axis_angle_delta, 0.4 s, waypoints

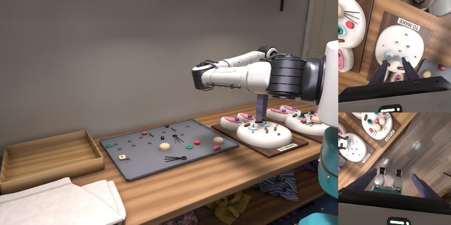R 371 -33 1091, 0 0 -100, 0 -100 0, 128. L 455 335 855, 0 0 -100, -99 13 0, 53. Base. Camera -638 216 1238, 84 43 -33, 45 -89 -3

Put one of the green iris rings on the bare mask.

right position: -0.1 0.0 0.0; rotation: -0.66 -0.74 0.11 0.1
left position: -10.3 10.4 -0.2; rotation: -0.03 0.03 1.00 10.3; gripper: 4.4
base: 0.0 0.0 0.0
